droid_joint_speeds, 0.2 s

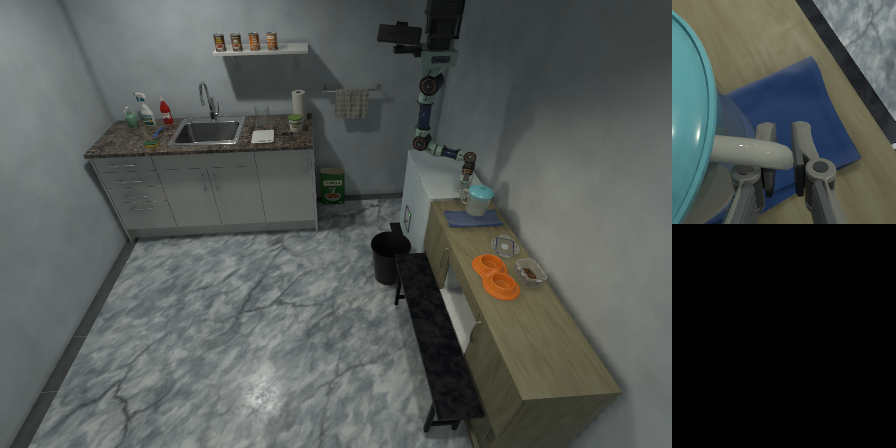R joints -147 -6 95 -43 -81 87, -196 309 142, 25 64 -73, 91 -41 -5, 10. Torso joints 471. Base. Camera 648 2026 1395, -4 -77 -64, -100 6 -1

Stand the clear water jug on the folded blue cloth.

[-0.01, 0.06, -0.42, -0.05, 0.26, 0.26, 1.00, 0.000, 0.000, 0.000, 0.00]
